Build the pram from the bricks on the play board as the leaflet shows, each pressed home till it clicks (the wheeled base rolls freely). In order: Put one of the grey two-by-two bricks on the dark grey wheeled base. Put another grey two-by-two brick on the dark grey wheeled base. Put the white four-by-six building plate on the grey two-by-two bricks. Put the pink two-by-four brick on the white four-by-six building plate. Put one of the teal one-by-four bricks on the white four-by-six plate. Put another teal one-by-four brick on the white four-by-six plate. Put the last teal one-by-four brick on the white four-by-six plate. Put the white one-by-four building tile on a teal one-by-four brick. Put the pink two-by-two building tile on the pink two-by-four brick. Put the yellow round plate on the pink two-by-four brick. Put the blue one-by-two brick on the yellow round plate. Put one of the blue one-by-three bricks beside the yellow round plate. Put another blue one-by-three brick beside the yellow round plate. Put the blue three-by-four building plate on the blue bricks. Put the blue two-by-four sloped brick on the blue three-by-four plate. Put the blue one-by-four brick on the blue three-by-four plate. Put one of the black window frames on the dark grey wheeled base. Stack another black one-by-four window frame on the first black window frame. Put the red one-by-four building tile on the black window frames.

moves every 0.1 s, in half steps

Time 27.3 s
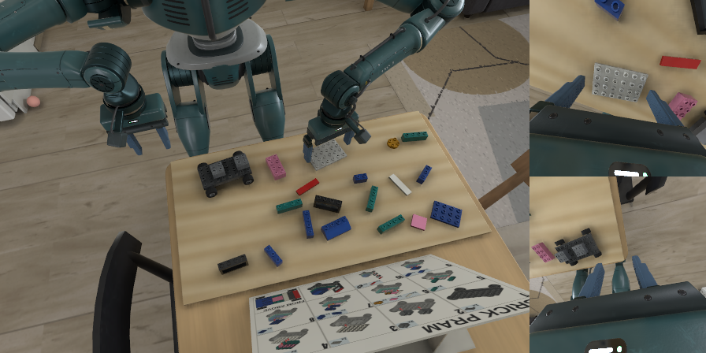C559 R431642354500600500403500477051e356588360 L531679375501600499410501456110e588613422

R412452487500510500500
R409456486500510500500
R412458481501508502500
R429468483501506502500
R450478489
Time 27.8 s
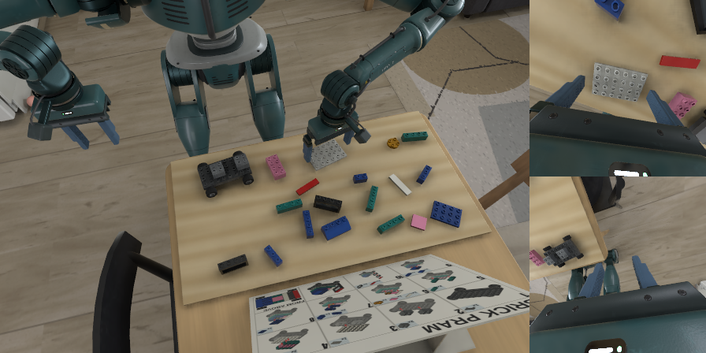C559 R408631349501600500401500485051e340586378 L531679375501600499410500456110e588612423

R475488494
hold
hold
hold
L498506501500498500500
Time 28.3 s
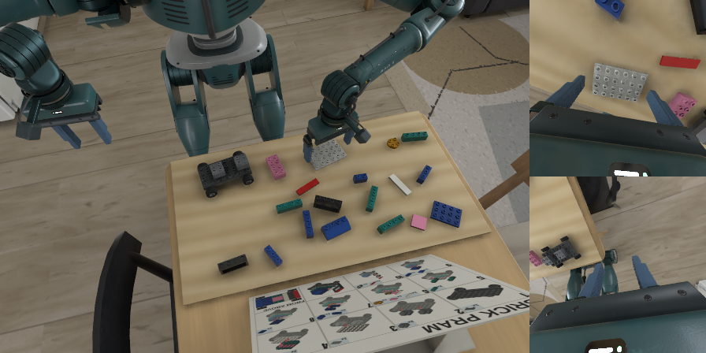C559 R405629349500600500401500485051e338586380 L531679375501600499410501456110e588612422

R500500500 L496514501
L498522501
L501526502
L501520502
L500510500
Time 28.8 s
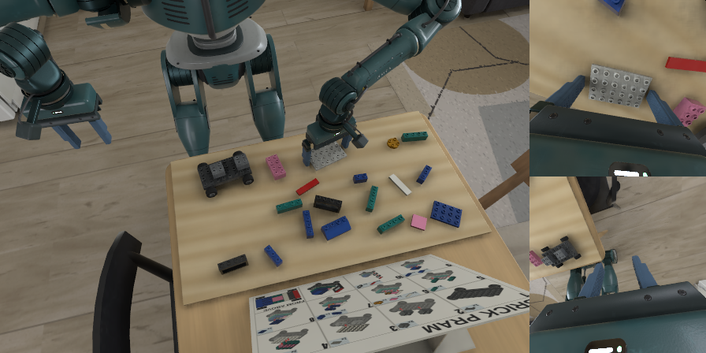C559 R405629349500600500401500485051e338586380 L531684375501600499411501455110e587614422

hold
hold
L500500500500500500473
hold
hold
hold
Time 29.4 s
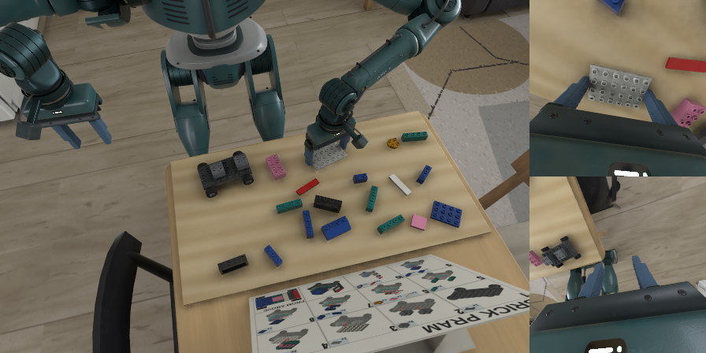C559 R405629349500600500401500485051e338586380 L531685375501600499411501455095e587614422

hold
hold
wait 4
L497482499
L491462497
L468446494
